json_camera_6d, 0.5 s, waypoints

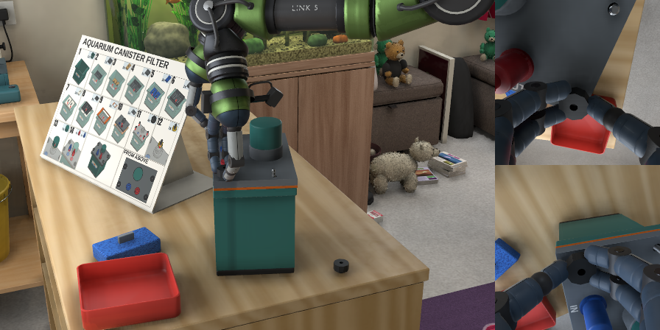R -47 -66 1310, 13 93 34, 99 -13 -4, 13, tips 0 -15 143, 12 14 145, -12 16 146. L -34 6 1147, -6 87 49, 30 48 -82, 12, tips 0 15 143, 12 -14 145, -12 -15 145. Base. Camera 672, -2 -92 -40
{"right": {"position": [-0.047, -0.066, 1.310], "rotation": [-0.007, -0.347, 0.938, 0.991, -0.127, -0.039], "gripper": 0.013, "thumb": [0.000, -0.015, 0.143], "index": [0.012, 0.014, 0.145], "middle": [-0.012, 0.016, 0.146]}, "left": {"position": [-0.034, 0.006, 1.147], "rotation": [0.952, -0.100, 0.291, 0.302, 0.483, -0.822], "gripper": 0.012, "thumb": [0.000, 0.015, 0.143], "index": [0.012, -0.014, 0.145], "middle": [-0.012, -0.015, 0.145]}, "base": [0.000, 0.000, 0.000]}

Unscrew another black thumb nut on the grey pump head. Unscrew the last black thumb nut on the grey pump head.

{"right": {"position": [-0.045, -0.067, 1.310], "rotation": [0.281, -0.337, 0.898, 0.952, -0.020, -0.305], "gripper": 0.022, "thumb": [0.000, -0.021, 0.144], "index": [0.012, 0.021, 0.146], "middle": [-0.012, 0.022, 0.146]}, "left": {"position": [-0.033, 0.008, 1.147], "rotation": [1.000, 0.008, 0.021, 0.014, 0.510, -0.860], "gripper": 0.022, "thumb": [0.000, 0.020, 0.143], "index": [0.012, -0.020, 0.146], "middle": [-0.012, -0.021, 0.146]}, "base": [0.000, 0.000, 0.000]}
